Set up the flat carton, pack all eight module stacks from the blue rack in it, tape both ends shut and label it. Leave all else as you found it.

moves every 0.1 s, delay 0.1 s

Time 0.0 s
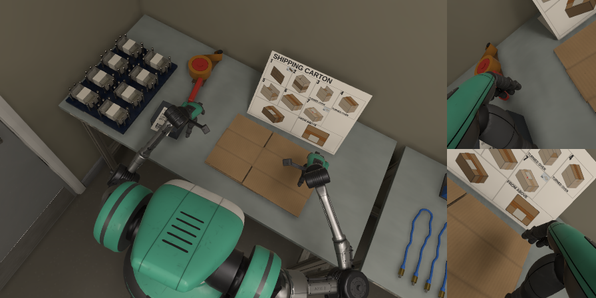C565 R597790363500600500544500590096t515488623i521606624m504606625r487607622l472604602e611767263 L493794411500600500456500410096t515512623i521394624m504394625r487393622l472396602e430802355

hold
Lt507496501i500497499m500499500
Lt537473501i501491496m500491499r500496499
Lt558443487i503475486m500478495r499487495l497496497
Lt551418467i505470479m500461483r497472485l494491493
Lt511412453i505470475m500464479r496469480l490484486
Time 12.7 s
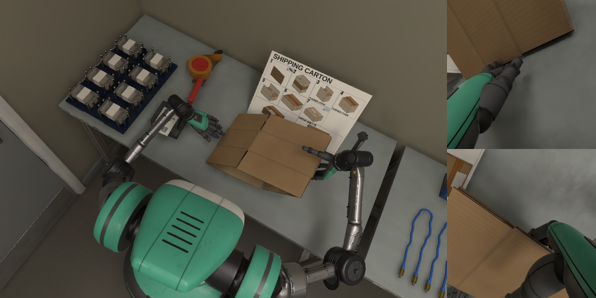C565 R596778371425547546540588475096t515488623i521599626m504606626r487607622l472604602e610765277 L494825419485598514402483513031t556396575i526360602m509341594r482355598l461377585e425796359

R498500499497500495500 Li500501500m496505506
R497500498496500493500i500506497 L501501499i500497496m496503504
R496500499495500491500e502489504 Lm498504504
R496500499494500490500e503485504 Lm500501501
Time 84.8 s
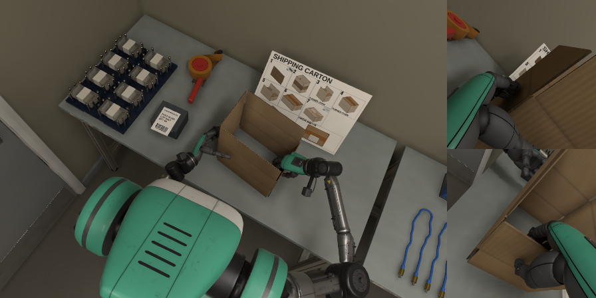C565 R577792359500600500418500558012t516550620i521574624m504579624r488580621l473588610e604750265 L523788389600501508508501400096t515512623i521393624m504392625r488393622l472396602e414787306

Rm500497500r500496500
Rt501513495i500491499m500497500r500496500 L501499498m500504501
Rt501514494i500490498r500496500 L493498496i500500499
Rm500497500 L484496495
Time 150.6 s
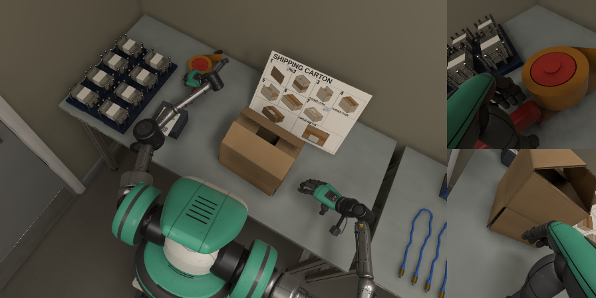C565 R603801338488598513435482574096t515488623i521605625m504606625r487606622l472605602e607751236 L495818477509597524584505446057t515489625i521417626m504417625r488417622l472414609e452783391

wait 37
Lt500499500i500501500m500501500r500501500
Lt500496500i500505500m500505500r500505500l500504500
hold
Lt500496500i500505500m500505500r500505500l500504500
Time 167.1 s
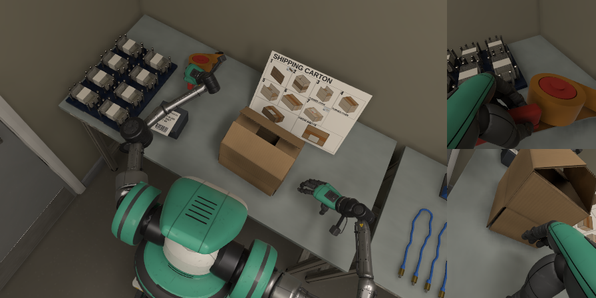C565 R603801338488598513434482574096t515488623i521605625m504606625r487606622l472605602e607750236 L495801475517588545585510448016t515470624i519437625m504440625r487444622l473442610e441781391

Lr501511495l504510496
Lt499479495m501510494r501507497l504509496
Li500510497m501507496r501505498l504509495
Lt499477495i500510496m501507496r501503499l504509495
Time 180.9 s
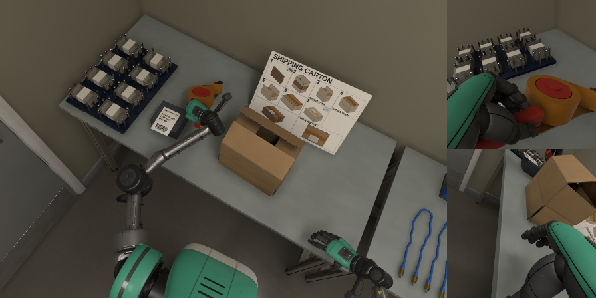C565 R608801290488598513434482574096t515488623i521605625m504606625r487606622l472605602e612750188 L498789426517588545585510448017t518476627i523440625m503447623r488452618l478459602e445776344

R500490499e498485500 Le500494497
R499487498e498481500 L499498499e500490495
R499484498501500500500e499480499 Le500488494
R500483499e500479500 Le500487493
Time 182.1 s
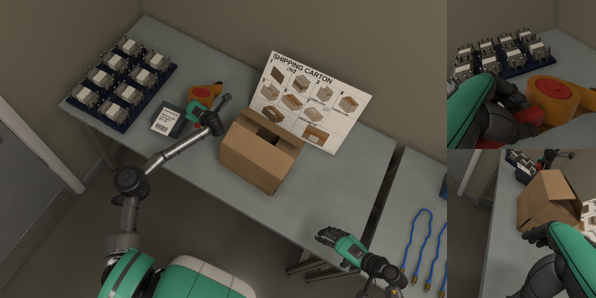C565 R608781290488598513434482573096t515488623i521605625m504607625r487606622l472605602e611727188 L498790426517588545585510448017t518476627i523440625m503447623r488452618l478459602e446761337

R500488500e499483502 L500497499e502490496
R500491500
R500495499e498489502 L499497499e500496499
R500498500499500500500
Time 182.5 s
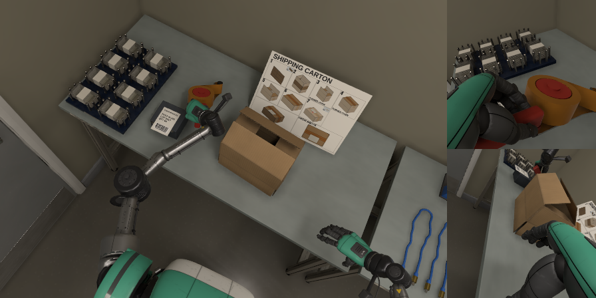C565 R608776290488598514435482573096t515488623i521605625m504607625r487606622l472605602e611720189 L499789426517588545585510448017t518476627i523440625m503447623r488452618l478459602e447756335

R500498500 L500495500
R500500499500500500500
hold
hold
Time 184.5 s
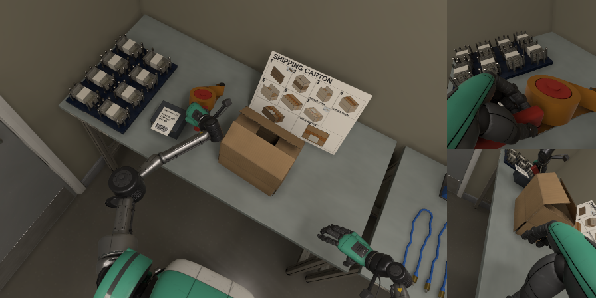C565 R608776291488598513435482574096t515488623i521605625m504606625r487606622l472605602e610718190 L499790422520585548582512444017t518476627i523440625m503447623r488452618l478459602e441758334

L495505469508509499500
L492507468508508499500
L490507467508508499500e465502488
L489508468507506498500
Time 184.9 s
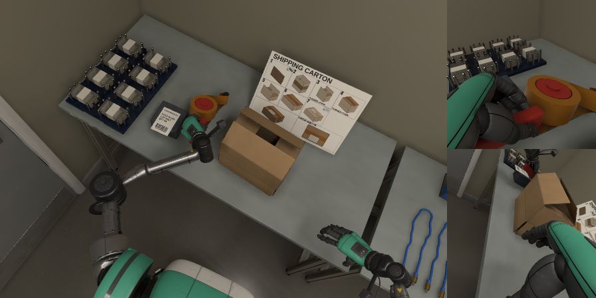C565 R608776290488598513435482574096t515488623i521605625m504606625r487606622l472605602e610718190 L497792409527580554575518436017t518476627i523440625m503447623r488452618l478459602e426761330

L488509469507504497500
L487512469506503497500
L486512470506502497500
L486513472506501497500
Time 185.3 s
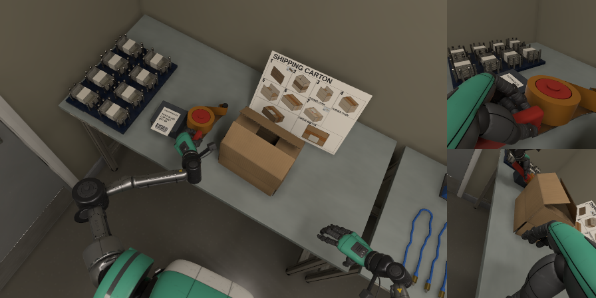C565 R608776290488598513435482574096t515488623i521605625m504606625r487606622l472605602e610718190 L493796397533574559571521433017t518476627i523440625m503447623r488452618l478459602e414763325

L486514472505501497500
L487514472505502498500
L487514472505502498500e484498489
L488514472505501498500
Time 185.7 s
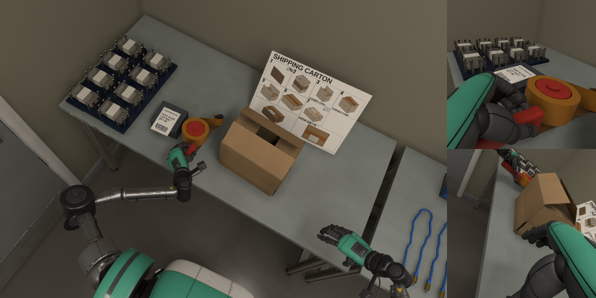C565 R608776290488598513435482574096t515488623i521605625m504606625r487606622l472605602e610718190 L487802385537569563570523433017t518476627i523440625m503447623r488452618l478459602e406764319

L488514472504501497500
L488514471504501498500
L487513473504501498500
L490510478504501498500
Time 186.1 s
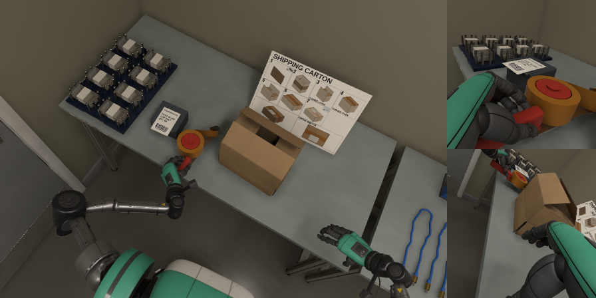C565 R608776290488598513435482574096t515488623i521605625m504606625r487606622l472605602e610718190 L482809374540564565570524433017t518476627i523440625m503447623r488452618l478459602e400764315

L493507484m501505497r500502499
L496503491t496478496m501507496r501504498
L498500497502500500500t496479496m501508495r501506497
Lt497480497i499512496r501506496
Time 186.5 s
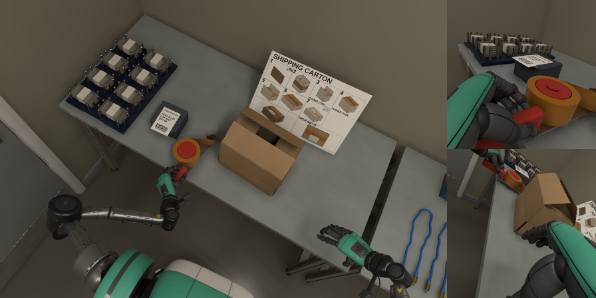C565 R608776290488598513435482574096t515488623i521605625m504606625r487606622l472605602e610718190 L479812367542562567570525433017t518476627i523440625m503447623r488453618l478459602e397764312

L500499500501500499500m501509495r501506496
L500499499l503503497
hold
hold
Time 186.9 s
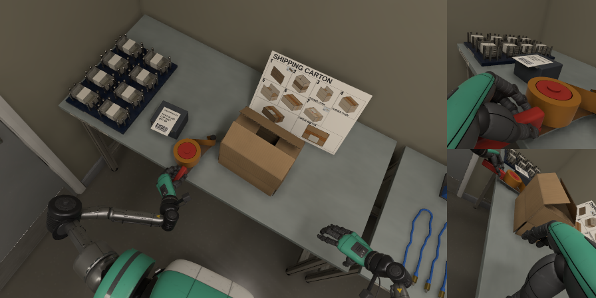C565 R608776290488598513435482574096t515488623i521605625m504606625r487606622l472605602e610718190 L479812367542561567570525433018t518478628i523442625m503449622r488455616l479460601e397764312

hold
hold
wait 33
L499501497502500500500
L498503495503500500500
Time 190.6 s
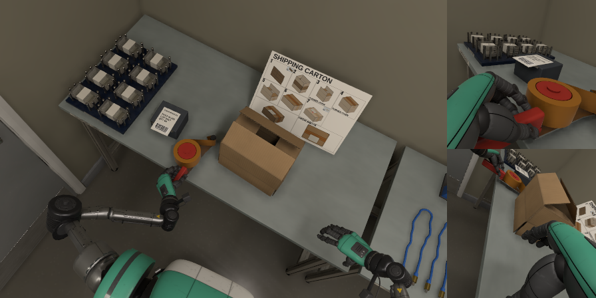C565 R608776290488598513435482574096t515488623i521605625m504606625r487606622l472605602e610718190 L479812367542561567570525433018t518479628i523442625m503450622r489456616l480460601e397764312

L497505493503500501500
L496506493504499501500
L496506494505499501500
L497506495
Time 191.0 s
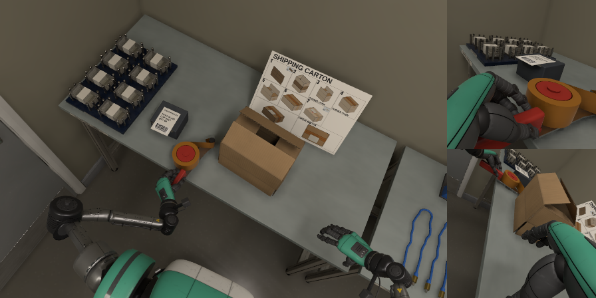C565 R608776290488598513435482574096t515488623i521605625m504606625r487606622l472605602e610718190 L478815364541559569570529434018t518479628i523442625m503450622r489456616l480460601e397766312

L499505497503500500500
L500504498
L500502499
L499501499
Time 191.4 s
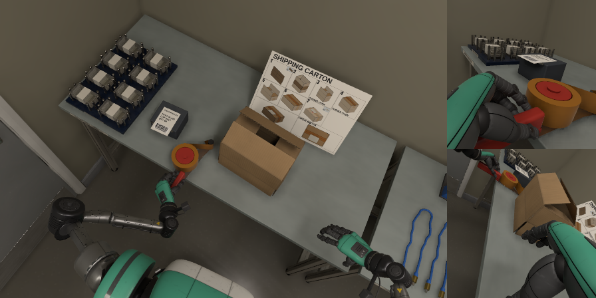C565 R608776290488598513435482574096t515488623i521605625m504606625r487606622l472605602e610718190 L477817363540558571570531435018t518479628i523442625m503450622r489456616l480460601e398767312

hold
hold
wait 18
L500500500500500500500t497481497i499509496m501506496r501503498
Lt499492500i500504499m501503499r500501499l500501499
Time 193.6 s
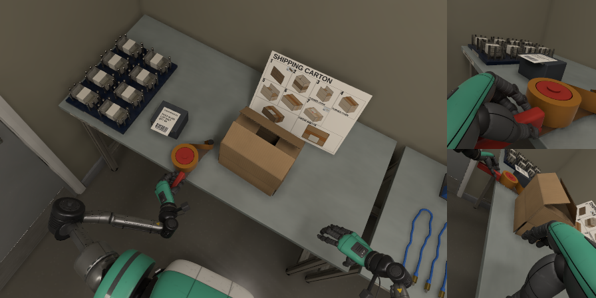C565 R608776290488598513435482574096t515488623i521605625m504606625r487606622l472605602e610718190 L477818363540558571570531435018t518479628i524442625m503450622r489456616l481460601e398768311

L500500500500500500500t500501500i500499500m500499500r500499500l500499500
Li500499500
Lt499501500i500498500m500498500r500498500l500498501
Lt499502500i500498500m500498500r500498500l500498501
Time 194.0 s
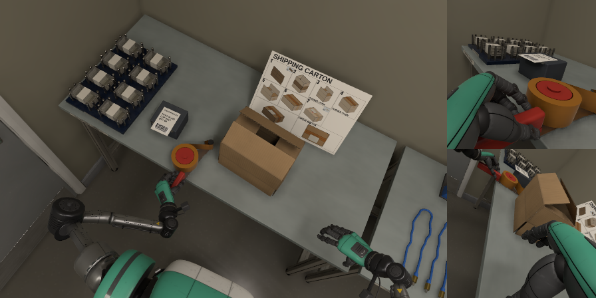C565 R608776290488598513435482573096t515488623i521605625m504606625r487606622l472605602e610718190 L477818363540558571570531435022t519481628i524440625m503448622r489454616l480459601e398767311

Lt498502499i500495500m500494501r499492502l500492503
L500500500t497502497i499490500m500487502r499484504l498479506
Lt497501496i498486500m501487502r499480504l497473507
Lt498504497i498483500m501485502r500478503l495468505
Lt499508498i498483500m501484501r499479502l496474503
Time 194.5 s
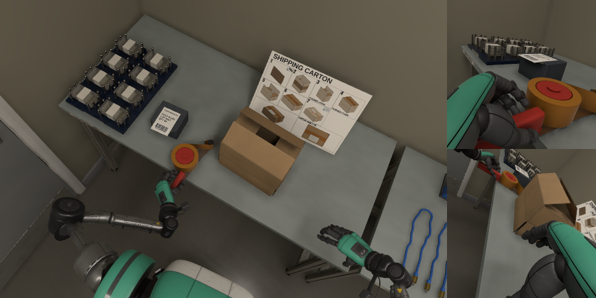C565 R608776290488598513435482574096t515488623i521605625m504606625r487606622l472605602e610718190 L477818363540558571570531435031t517482627i523433625m503439623r488443619l479445606e398767311

Lt500513499i499482500m501481501r500486501l497480500
Lt500515500i499484500m500479501r500484501l498485497
Lt500510500i500490500m500485500r500487500l499490497
Li500498500r500490500
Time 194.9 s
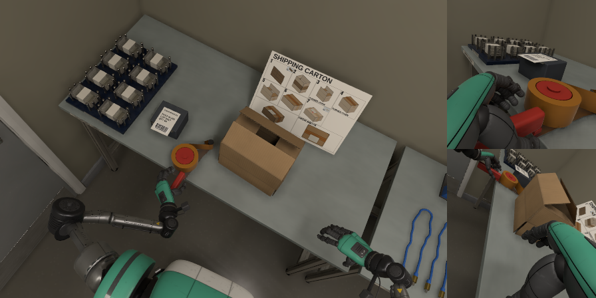C565 R608776290488598513435482574096t515488623i521605625m504606625r487606622l472605602e610718190 L477818363540558571570531435068t515495624i521408626m504415626r487417622l474411609e398767311

Li500502500l499498499
Lr500498500
hold
Ll500501501
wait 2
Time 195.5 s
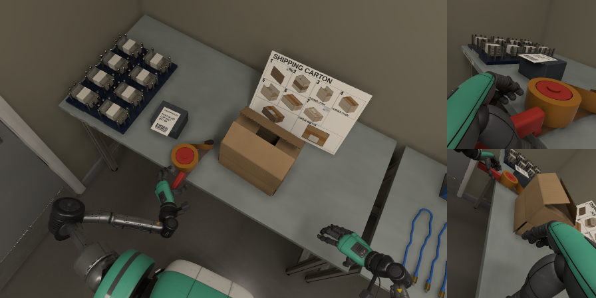C565 R608776290488598513435482573096t515488623i521605625m504606625r487606622l472605602e610718190 L477818363540558571570531435078t515500624i521406626m504407625r487406622l472405607e398768311

Ll500499500
hold
hold
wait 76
L500493501499500501500t500504500i500497500m500496500r500496500l500496498
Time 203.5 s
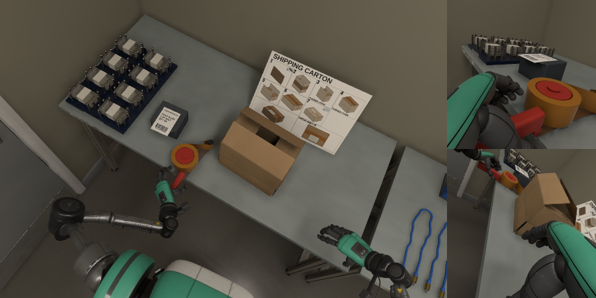C565 R608776290488598513435482573096t515488623i521605625m504606625r487606622l472605602e610718190 L477818363540558571570531435078t515500624i521406626m504407625r487406622l472406607e398768311

L501485502497500502500t500509500i500491500m500491500r500491500l500493497
L502476504495500502500t500512499i500491499m500488500r500490500l500490495
L502471504493500503500r500492500e496483503
L502469505491500505500i500496499r500495499l499495497
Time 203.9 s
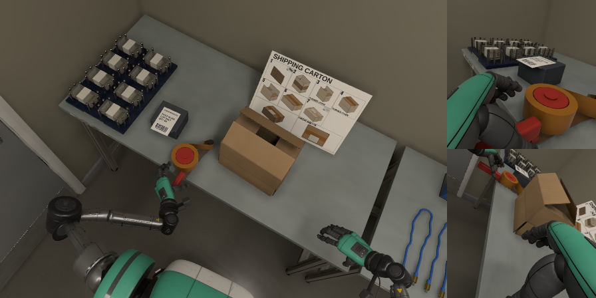C565 R608776290488598513435482573096t515488623i521605625m504606625r487606622l472605602e610718190 L478811364539563567569529434096t515510624i521398625m504397625r487397622l473399604e397765311

L502472504489501506500
L502482502489504509500
L503493500491508512500
L504500499493510514500
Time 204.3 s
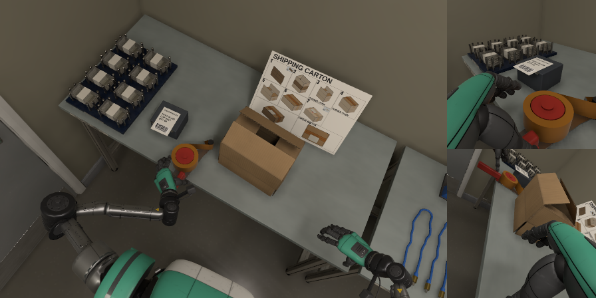C565 R608776290488598513435482573096t515488623i521605625m504606625r487606622l472605602e610718190 L478802365534574558565526428096t515512623i521394624m504394625r487393621l472398604e395758312

L505502499494511514500
L506502499494512513500
L506502499493512513500
L505501498493512514500
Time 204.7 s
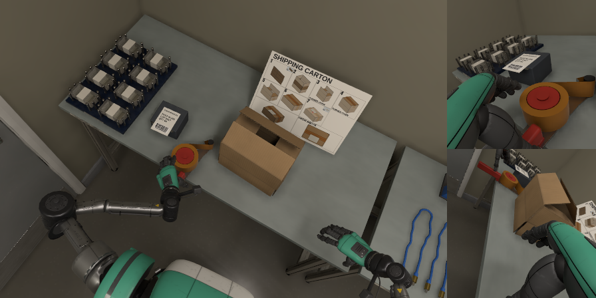C565 R608776290488598513435482574096t515488623i521605625m504606625r487606622l472605602e610718190 L480804364525587543545529416096t515512623i521394624m504394625r487393621l472399604e396757313

L505500498494512514500
L504499497494512513500
L504498495494512513500
L503498493494512513500
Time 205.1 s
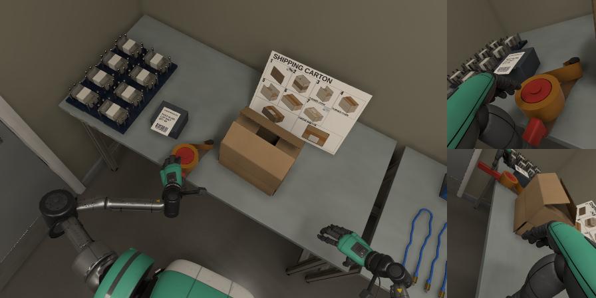C565 R608776290488598513435482574096t515488623i521605625m504606625r487606622l472605602e610718190 L482804363514594532524528407096t515512623i521394624m504394625r487393621l472399604e396756314

L503499493494513513500
L502499493494513512500
L501500492494513512500
L501500492494513513500
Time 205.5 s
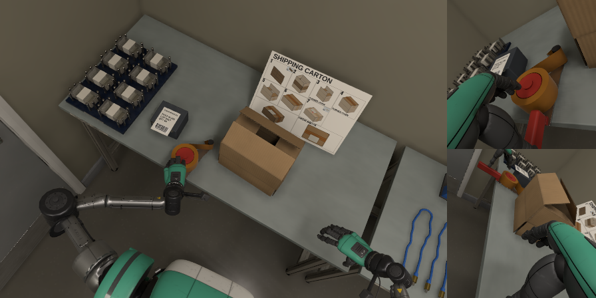C565 R608776290488598513435482574096t515488623i521605625m504606625r487606622l472605602e610718190 L482804359501598522501522402096t515512623i521394624m504394625r487393621l472399604e397755315

L502500492494513513500
L501500492494513512500
L501500492494513512500e502494503
L500500492495514512500
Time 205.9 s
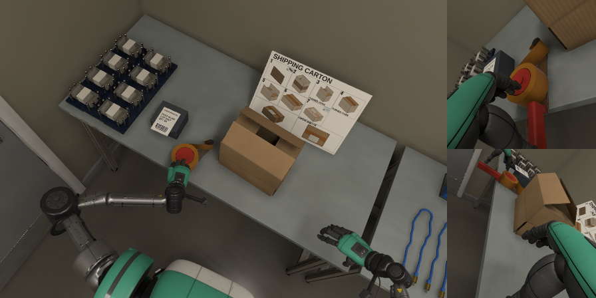C565 R608776290488598513435482574096t515488623i521605625m504606625r487606622l472605602e610718190 L482804356488598516482513403096t515512623i521394624m504394625r487393621l472399604e398754316

L500500492495514512500
L499502492494513512500
L500501493494512511500
L500501496496508507500
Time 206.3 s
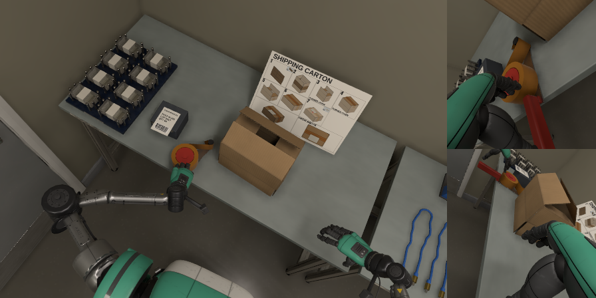C565 R608776290488598513435482574096t515488623i521605625m504606625r487606622l472605602e610717190 L481804352472595511460499408096t515512623i521394624m504394625r487393621l472399604e399753317

hold
hold
hold
hold
L500500497497506504500
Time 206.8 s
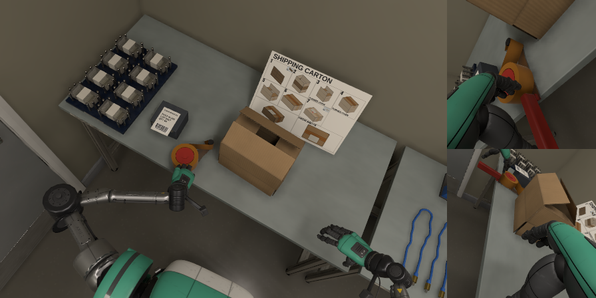C565 R608776290488598513435482573096t515488623i521605625m504606625r487606622l472605602e610717190 L481805351469594511456495410096t515512623i521394624m504394625r487393621l472399604e400753318

L499501495495511509500
L499502494494514512500
L499503494494514512500
L499503494494514511500
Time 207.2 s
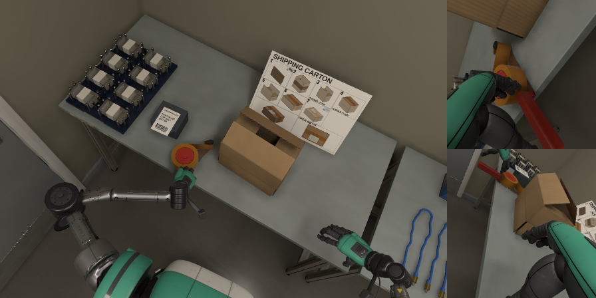C565 R608776290488598513435482574096t515488623i521605625m504606625r487606622l472605602e610717190 L481805349458590510444483419096t515512623i521394624m504394625r487393621l472399604e401753319

L498503494494514511500
L498503495493514511500
L498504495493514511500
L498505496493514511500
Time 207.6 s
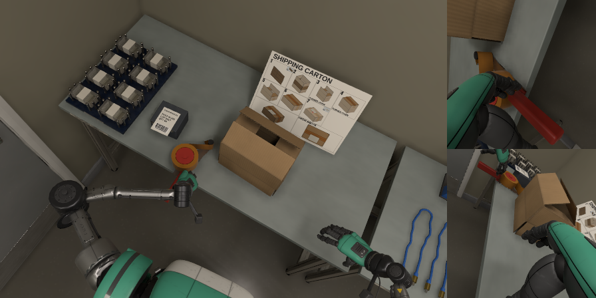C565 R608776290488598513435482574096t515488623i521605625m504606625r487606622l472605602e610717190 L480806347447584511433466434096t515512623i521394624m504394625r487393621l472399604e404753320

L499505496493514511500
L499505498493514511500
L499505499493514511500
L499506499493514510500
